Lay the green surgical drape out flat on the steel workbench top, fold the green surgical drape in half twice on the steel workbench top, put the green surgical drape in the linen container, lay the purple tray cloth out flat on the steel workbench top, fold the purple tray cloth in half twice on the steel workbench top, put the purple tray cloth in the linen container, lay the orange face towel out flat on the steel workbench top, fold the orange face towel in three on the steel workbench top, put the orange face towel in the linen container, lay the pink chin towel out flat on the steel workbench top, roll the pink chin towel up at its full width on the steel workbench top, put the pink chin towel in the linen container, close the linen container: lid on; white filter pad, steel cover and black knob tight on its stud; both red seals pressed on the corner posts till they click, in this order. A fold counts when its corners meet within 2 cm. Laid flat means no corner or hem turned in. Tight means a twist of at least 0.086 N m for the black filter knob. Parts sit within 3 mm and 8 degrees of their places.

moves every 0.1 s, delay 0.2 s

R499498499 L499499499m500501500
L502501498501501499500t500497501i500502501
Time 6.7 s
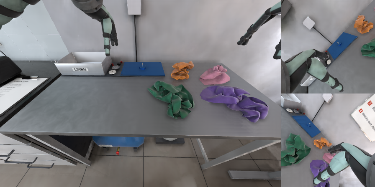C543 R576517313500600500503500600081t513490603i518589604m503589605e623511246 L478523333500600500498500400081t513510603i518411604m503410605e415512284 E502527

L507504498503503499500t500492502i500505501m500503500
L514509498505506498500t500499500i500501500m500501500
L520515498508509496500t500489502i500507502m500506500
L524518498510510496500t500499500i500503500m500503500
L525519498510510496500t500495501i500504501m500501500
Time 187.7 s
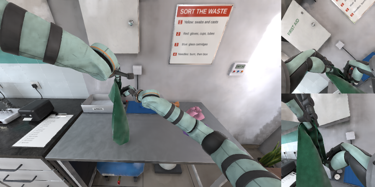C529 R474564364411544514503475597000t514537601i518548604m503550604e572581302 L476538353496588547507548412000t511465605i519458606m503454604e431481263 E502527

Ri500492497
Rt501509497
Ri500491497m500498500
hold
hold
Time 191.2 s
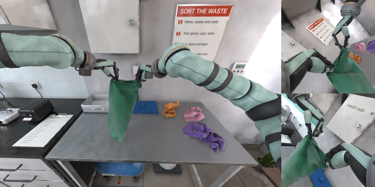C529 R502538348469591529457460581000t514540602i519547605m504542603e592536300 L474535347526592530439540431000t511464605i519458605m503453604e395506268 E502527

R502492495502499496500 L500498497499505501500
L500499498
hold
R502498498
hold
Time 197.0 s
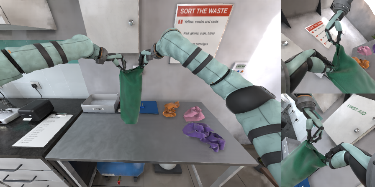C529 R505528378477590537451456576000t514541602i519548606m504541603e578535304 L478533378533590529434544439000t511464605i519458605m503453604e409516291 E502527

hold
hold
hold
hold
hold
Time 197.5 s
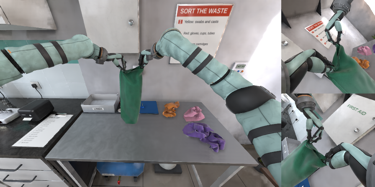C529 R505528378477590537451456576000t514541602i519548606m504541603e578535304 L478533378533590529434544439000t511464605i519458605m503453604e409516291 E502527

R500486489 L501486489
R498474475 L502474474
R498474446500500501500 L501475445
R499485432 L499484432
R501500489 L500499488500500501500e499498498
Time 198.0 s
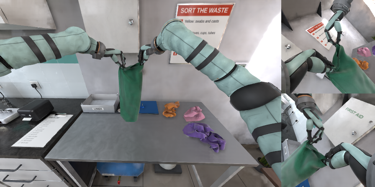C529 R504521366476590537452456576000t513541602i519547606m504541603e582530301 L478526366532590529434544439000t511464605i519458605m503453604e404510282 E502527

R502511550 L502511549e529515536
R500507519 L501507518
R499496462 L499495461
R500495486 L499495486
R502502532 L501503532e525514532
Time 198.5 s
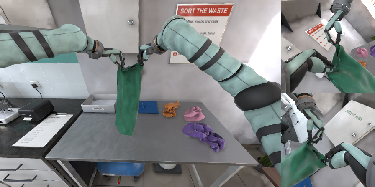C529 R504522364476590536452457576000t513541602i519547606m504541603e581531300 L478527364532590528434543438000t511464605i519458605m503453604e405511282 E502527

R501499504 L501501504e507502508
R501491457 L500493457e479485470
R501492486 L500493486e496495492
R502500541 L501501540e526514533
R503507548 L502507547
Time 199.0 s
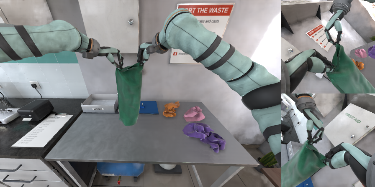C529 R504520359476590537452456576000t513541602i519547606m504541603e585530300 L477525359532590530434544439000t511464605i519458605m503453604e401509278 E502527

L501506524
R501501504
L500497494
hold
hold
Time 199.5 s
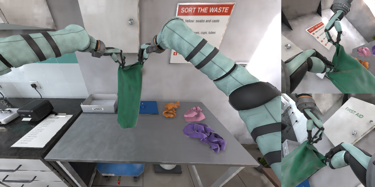C529 R504522373476590536452457576000t513541602i519547606m504541603e578532302 L478527373532590528434543438000t511464605i519458605m503453604e408512287 E502527

hold
hold
hold
hold
hold
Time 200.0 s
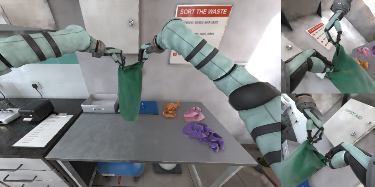C529 R504522373476590537452456576000t513541602i519547606m504541603e578532303 L478527374532590529434543438000t511464605i519458605m503453604e408513288 E502527

hold
hold
hold
hold
hold
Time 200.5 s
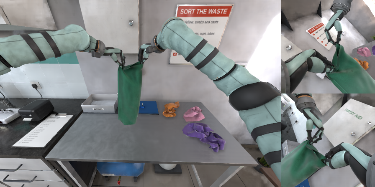C529 R504522373476590537452456576000t513541602i519547606m504541603e578532304 L478527374532590529434543439000t511464605i519458605m503453604e408513288 E502527

hold
hold
hold
hold
hold
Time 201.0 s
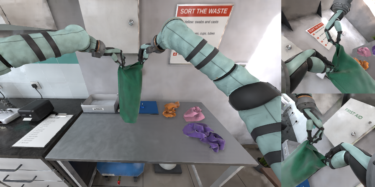C529 R504522373476590537452456576000t513541602i519547606m504541603e578532303 L478527374532590529434543438000t511464605i519458605m503453604e408512288 E502527

hold
hold
hold
hold
hold
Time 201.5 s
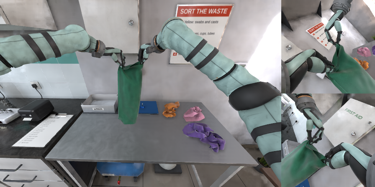C529 R504522373476590537452456576000t513541602i519547606m504541603e578532303 L478527374532590529434543438000t511464605i519458605m503453604e408513288 E502527

hold
hold
hold
hold
hold
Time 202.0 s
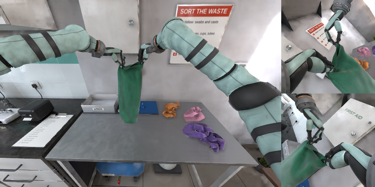C529 R504522373476590537452456576000t513541602i519547606m504541603e578532303 L478527374532590529434543438000t511464605i519458605m503453604e408512288 E502527

hold
hold
hold
hold
hold
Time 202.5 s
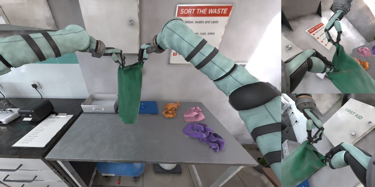C529 R504522373476590537452456576000t513541602i519547606m504541603e578532303 L478527374532590529434543438000t511464605i519458605m503453604e408513288 E502527

hold
hold
hold
hold
hold
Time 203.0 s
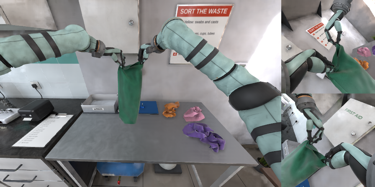C529 R504522373476590537452456576000t513541602i519547606m504541603e578532303 L478527374532590529434543438000t511464605i519458605m503453604e408513288 E502527

hold
hold
hold
hold
hold
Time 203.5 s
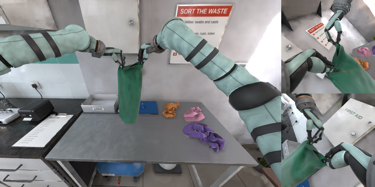C529 R504522373476590537452456576000t513541602i519547606m504541603e578532303 L478527374532590529434543438000t511464605i519458605m503453604e408513288 E502527

hold
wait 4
R501499508 L501499507
R501500518 L502500518e514513517
R502503528 L502503528e521520524
R502506534 L502507534e528523526
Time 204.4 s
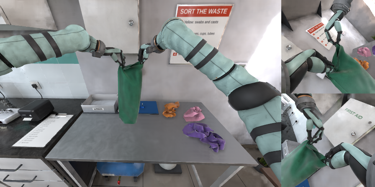C529 R504522376476590537452456576000t513541602i519547606m504541603e576532304 L478527376532590529434543439000t511464605i519458605m503453604e411515292 E502527

R501510531 L502510531e528523523
R501511523 L502512523e523520518
R502511514 L501513513e515515511
R502514505 L500514504e506512506
R501518496 L501518496
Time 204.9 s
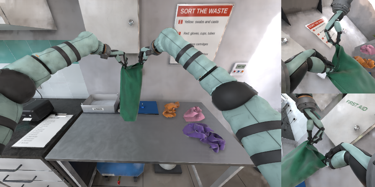C529 R504527391476590536452457576000t513541602i519547606m504541603e566533305 L478532391532591528434543438000t511464605i519458605m503453604e422524301 E502527

R501520490 L501520490
R501524485500500500500e520516501 L500523485
R500525482e520515500 L500525481
R500522480499500499500 L500523479499500501500
R500522479498500499500 L500521478498500502500
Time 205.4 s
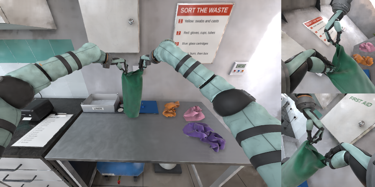C529 R505538389476590537452456576000t513541602i519547606m504541603e572540306 L478543390532590529434543438000t511464605i519458605m503453604e416528300 E502527

R500519478497499499500 L500518478
R500519478 L500518477498500501500
R500519477498500499500 L500518477498500502500
R501518477498500499500 L500518477498501502500
R500518477497500499500 L501518476498501502500
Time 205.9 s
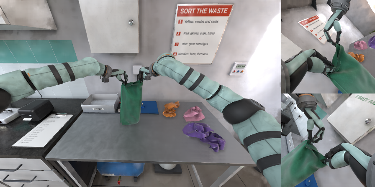C529 R504550379478591535451459577000t513541602i519547606m504541603e582547305 L478555379530591528433541437000t511464605i519458605m503453604e405528294 E502527

R500518477497500499500 L501518476498500502500
R500517477497500498500 L500518477497500502500
R500517478497499498500 L500518477497500502500
R500518478497499498500 L500518477498500503500e496493494
R499518477497500498500 L500518477498500503500e497492494
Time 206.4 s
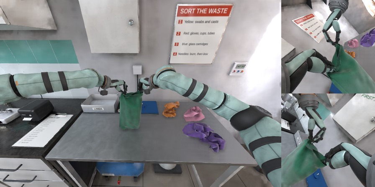C529 R504561367480593532450463579000t513541602i519547606m504541603e588552303 L478566367527593525432536436000t511464605i519458605m503453604e400526290 E502527

R499517477497500499500 L501518476498501502500e497495495
R500518478497500499500 L500518476498501502500
R500518478497500498500 L500518477498500502500
R500519478 L500519477498500502500
R500518478498500499500 L500518478498500502500
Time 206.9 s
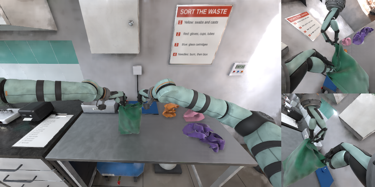C529 R503572355483595527449468580000t513541602i519547606m504541603e592557302 L477577355523595521430531435000t511464605i519458605m503453604e397523286 E502527

R500518478498500499500 L500518478498500502500
R500518479498500499500 L500519477498500502500
R500518479498499499500 L500520477
R500519479498499499500 L500519478499500501500
R500518480498500499500 L501518480499500502500
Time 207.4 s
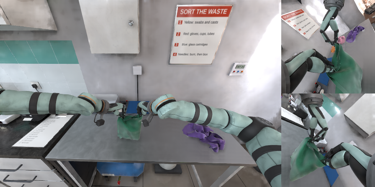C529 R503584344485596524449472581000t513541602i519547606m504541603e594562300 L477588343520596518430527434000t511464605i519458605m503453604e393528284 E502527

R500514484 L501514484
R500509489 L500509489499500501500
R500503494 L500504494
hold
R501499499
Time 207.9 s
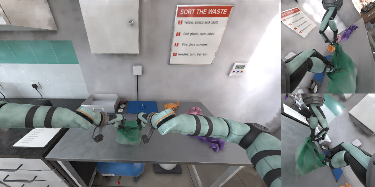C529 R503593335486597522448474582000t513541602i519547606m504541603e595568299 L477597334518597517429525434000t511464605i519458605m503453604e390535284 E502527

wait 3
R501498499 L501499498
R502498499
L501499499
L501499499
hold
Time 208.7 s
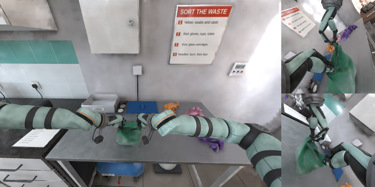C529 R503593334486597521448474582000t513541602i519547606m504541603e595568299 L477597334518597516429524434000t511464605i519458605m503453604e390535284 E502527

hold
R501492502 L500493502
R501485505501500500500 L501485506501500499500
R501475509502500501500 L501476510502500498500
R501468512502500502500 L501469514502500498500
R502464514503500502500 L500465515502500498500
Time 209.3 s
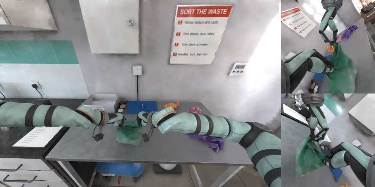C529 R503590336486597522448474581000t513541602i519547606m504541603e595566299 L477595335519597517429525434000t511464605i519458605m503453604e390534284 E502527

R502464515503500502500 L500464514502500498500e507477495
R502464515503500502500 L501464514502500498500e507478495
R502464514503500502500 L501464514503500498500
R501464513503500501500 L501464513503500498500
R500464512503500501500 L500464513502500498500
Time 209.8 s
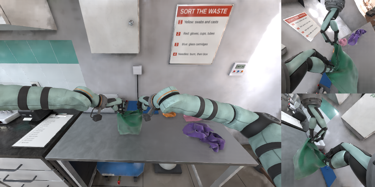C529 R504570345483595527449468580000t513541602i519547606m504541603e594554301 L478574344523595521430531435000t511464605i519458605m503453604e393520280 E502527

R499463512503500502500 L499464513502500498500
R499463512 L499464512502500498500
R498464512502500502500 L497464512502500498500
R496464511503500502500 L495464512
R494463511 L493464512502500499500
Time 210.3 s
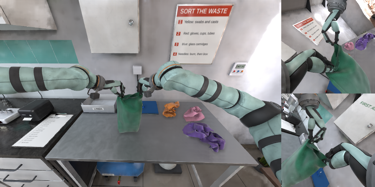C529 R503552352481593530450464579000t513541602i519547605m504541603e591545302 L477557351526594524431535436000t511464605i519458605m503453604e394517280 E502527

R493463511502500501500 L492464511502500498500
R492463510503500502500 L491464511502499498500e505495502
R491463509503501502500 L491464511502499498500e506494502
R491463508503501501500 L491464510502500498500e506496503
R491465507503500501500 L490465509502500499500
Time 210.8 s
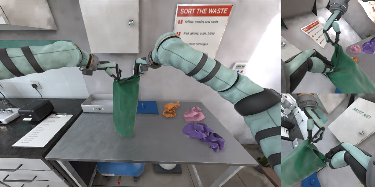C529 R499533359478592533450460577000t513541602i519547605m504541603e583536303 L473538359529592526433539437000t511464605i519458605m503453604e396516280 E502527

R493472505 L491472506502500499500
R496481503502500501500 L494482503
R498490501 L498490501
hold
hold
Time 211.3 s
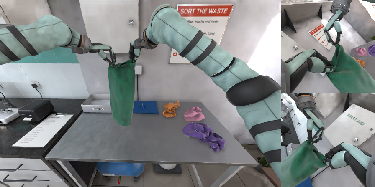C529 R495517363477590536451457576000t513541602i519547605m504541603e574527303 L468522363532590528434543439000t511464605i519458605m503453604e398514281 E502527

hold
hold
hold
hold
Lt504482493i497512495m500504499
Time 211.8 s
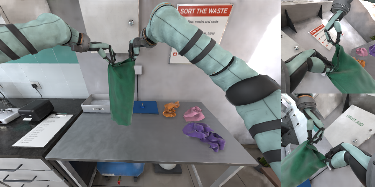C529 R494516364476590537451456576000t513541602i519547605m504541603e573527303 L468521364532590529434543439000t511464605i519458605m503453604e398514281 E502527

Lt503493497i498503498m500501500
Lt502502499i498495500m500499501
Lt501504499i497492501
Lt503504499i499489501
Lt503503499i499489500m500499500
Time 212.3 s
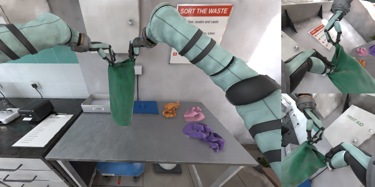C529 R494516364476590537451456576000t513541602i519547605m504541603e573527303 L468521364532590529434543439000t510466605i519459605m503453605e399514281 E502527

hold
Lt500501500i500500499
Lt500505500i500499499m500495500
hold
Li500498500
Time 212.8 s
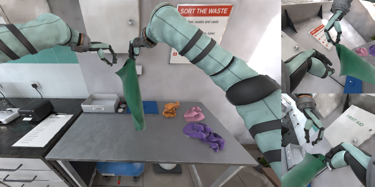C529 R494516364476590537451456576000t513541602i519546605m504542603e574527303 L468521364532590529434543439008t513470604i517447606m503452605e399514281 E502527

hold
Lt500506500i500494500m500494500
hold
hold
Lt500501500i500499500m500499500
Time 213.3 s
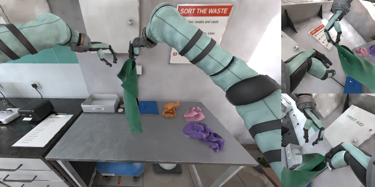C529 R494516364476590537451456576000t513541602i519546605m504542603e574527303 L468521364532590529434543439019t513477604i517445605m503445605e399514281 E502527

Lt500503500i500497500m500497500
hold
hold
hold
hold
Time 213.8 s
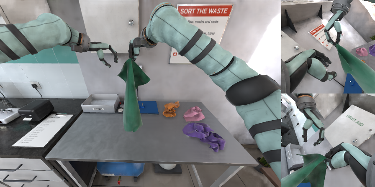C529 R494516364476590537451456576000t513541602i519546605m504542603e573527303 L468521364532590529434543439029t513481604i517440605m503440605e399514281 E502527

hold
hold
hold
hold
L502498499
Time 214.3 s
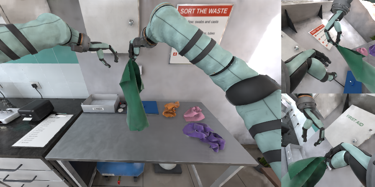C529 R494516364476590537451456576000t513541602i519546605m504542603e573527303 L468521364532590529434543439030t513482604i517439605m503439605e399514281 E502527

L499497497
L491495492
L482493487
R501498498 L473492484
L468496486498498499500
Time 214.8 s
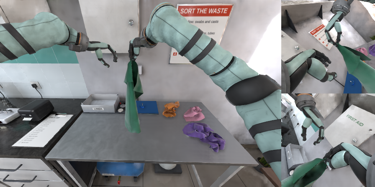C529 R494516364476590537451456576000t513541602i519546605m504542603e573527303 L465520362532590529434543439030t513482604i517439605m503439605e395515278 E502527

L467503494495494496500
L468512501492492495500e489506489
L469522505491491494500e489508491
L470531507491491494500e489512493
L471538507491491494500
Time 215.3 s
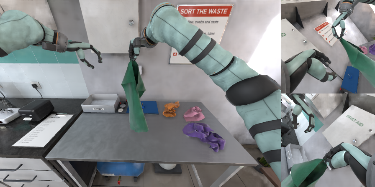C529 R494516364476590537451456576000t513541602i519546605m504542603e574527303 L449522359534590525441542431030t513482604i517439605m503439605e389517272 E502527

L474542507491491495500
L478544507492490495500
L483545507492490494500
L489542506491491493500
L495540505492493492500
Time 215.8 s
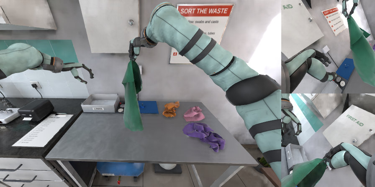C529 R494516364476590537451456576000t513541602i519546605m504542603e574527303 L434544363541590517459535415030t513482604i517439605m503439605e383525268 E502527

L499540504493495491500
L500539504493495489500
L501539503493495488500e497527508
L502540503493496487500t500501500i500499500m500499500e497534509
L503540503494496487500e497538509
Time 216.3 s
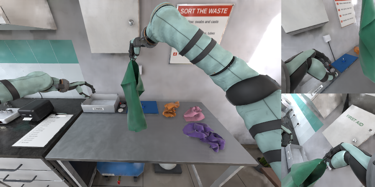C529 R495516364476590537451456576000t513541602i519546605m504542603e574527303 L430570366557582509478526406030t513482604i517439605m503439605e380537271 E502527

L505541502494496488500e499542506
L507543502493496488500e502546507
L509542503494496487500t500501500i500499500m500499500e505548506
L511543502494496487500e509551504
L511541501494496489500e511549503
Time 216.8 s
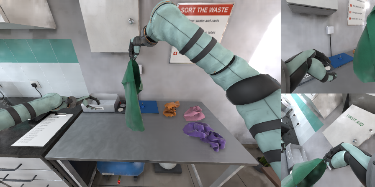C529 R495516364476590537451456576000t513541602i519546605m504542603e574527303 L433591367573569504489518402032t513483604i517438605m503438605e380555273 E502527

L510530500496497492500e510537502
L508518499497498495500e508525501
L504506499
L502500499
hold
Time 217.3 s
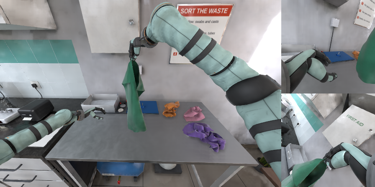C529 R495516364476590537451456576000t513541602i519546605m504542603e574527303 L438610369584554503497509400033t513483604i517437605m503437605e384577274 E502527

hold
hold
hold
hold
L501497499
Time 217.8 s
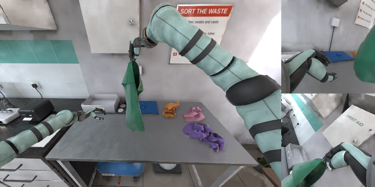C529 R494516364476590537451456576000t513541602i519546605m504542603e574527303 L438611369584554503497509400033t513483604i517437605m503437605e384577275 E502527

hold
L501498499
hold
hold
hold
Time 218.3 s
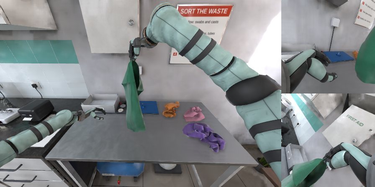C529 R494516364476590537451456576000t513541602i519546605m504542603e574527303 L438610369584554503497509400033t513483604i517437605m503437605e384577275 E502527

hold
hold
hold
hold
hold
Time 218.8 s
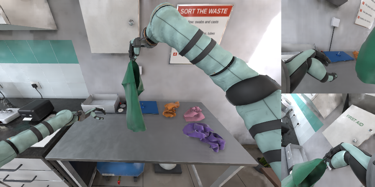C529 R494516364476590537451456576000t513541602i519546605m504542603e574527303 L438610369584554503497509400033t513483604i517437605m503437605e385577275 E502527

hold
hold
hold
hold
hold
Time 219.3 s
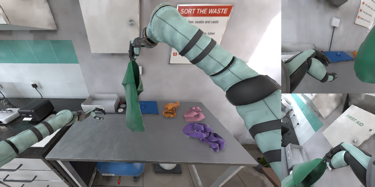C529 R494516364476590537451456576000t513541602i519546605m504542603e574527303 L438610369584554503497509400033t513483604i517437605m503437605e384577275 E502527

hold
hold
hold
hold
hold
